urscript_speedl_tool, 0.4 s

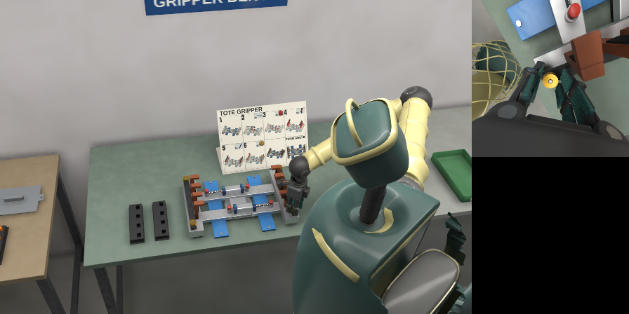R 263 1475 1283, 1 100 0, 48 -1 88, 33. Base. Camera 1568, 1 68 73, 100 -2 0

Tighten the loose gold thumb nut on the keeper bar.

speedl(in_tool([-0.001, 0.000, -0.002, 0.00, 0.00, -0.77]), a=5)
rq_move(216)
set_base([0.000, 0.000, -0.002])
